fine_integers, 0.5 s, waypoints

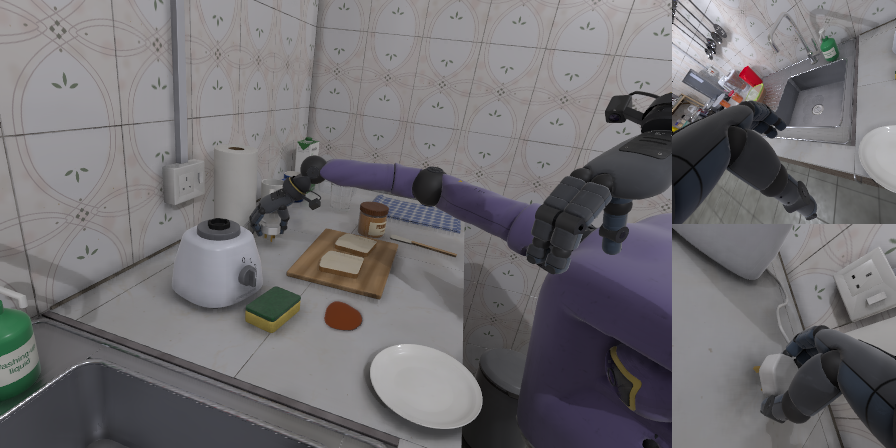R 511 -776 37, -4 -25 -97, 98 -17 1, 41, tips 17 10 106, 26 66 106, 7 66 106. L 449 -61 314, 0 0 -100, -100 0 0, 83, tips 17 11 104, 26 -92 107, 7 -92 107. Camera 817 115 436, -46 -81 -36, -89 45 12
51103,-77581,3746,22641,18999,-2914,4073,1730,961,10567,2632,6596,10642,718,6593,10641,44944,-6123,31362,-22211,22212,47,8260,1675,1079,10424,2632,-9178,10656,718,-9178,10656

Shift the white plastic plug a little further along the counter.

50998,-79120,3189,20773,20891,-2634,2597,1828,3061,10267,2632,5298,10342,718,5773,10467,44941,-6130,31362,-22213,22212,27,8260,1675,1079,10424,2632,-9178,10656,718,-9178,10656
